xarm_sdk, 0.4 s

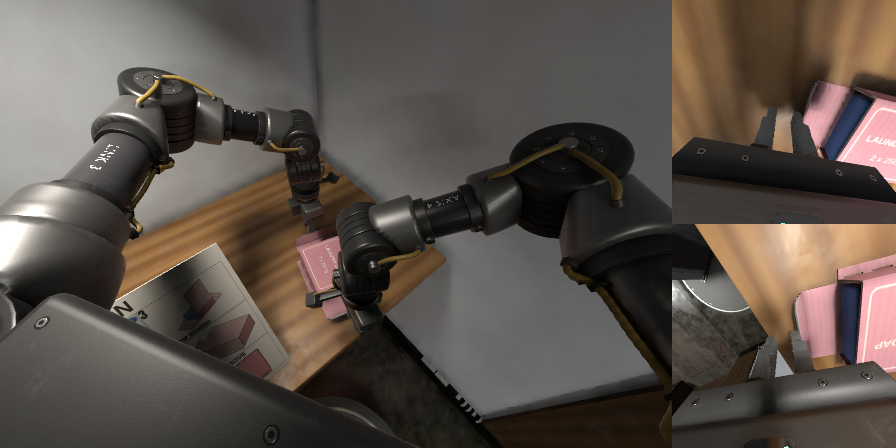R 343 62 32, 0 0 -100, 72 70 0, 21. L 551 261 30, 0 0 -100, -71 -70 0, 21. Base. Head 20 50. Camera 121 26 624, 60 22 -77, 34 -94 0
right.set_servo_cartesian([342.7, 61.7, 32.0, -179.9, -0.1, 134.2])
right.set_gripper_position(163)
left.set_servo_cartesian([551.5, 261.5, 30.4, -179.9, 0.1, -45.4])
left.set_gripper_position(165)
base.move(0.0, 0.0, 0.0)
head.move(20.0, 50.4)

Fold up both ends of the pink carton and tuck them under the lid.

right.set_servo_cartesian([351.1, 69.7, 13.4, -180.0, -0.2, 134.2])
right.set_gripper_position(169)
left.set_servo_cartesian([544.6, 254.6, 10.7, -180.1, 0.1, -45.4])
left.set_gripper_position(169)
